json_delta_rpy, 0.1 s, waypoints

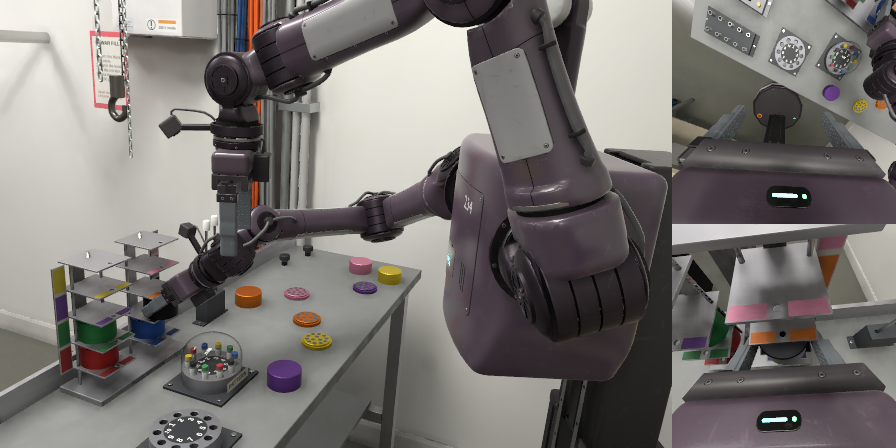R 635 -312 925, 71 -30 -64, -40 -92 0, 76. L 443 -31 1171, 0 0 -100, 0 -100 0, 110. Base. Camera 312 738 1424, -1 -96 -29, -100 -1 6

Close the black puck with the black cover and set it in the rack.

{"right": {"position": {"x": -0.5, "y": 0.1, "z": -0.3}, "rotation": {"roll": 0.2, "pitch": 0.3, "yaw": 0.1}, "grip": 0.72}, "left": {"position": {"x": -0.2, "y": 0.3, "z": 0.1}, "rotation": {"roll": -0.1, "pitch": -0.1, "yaw": 0.0}}}
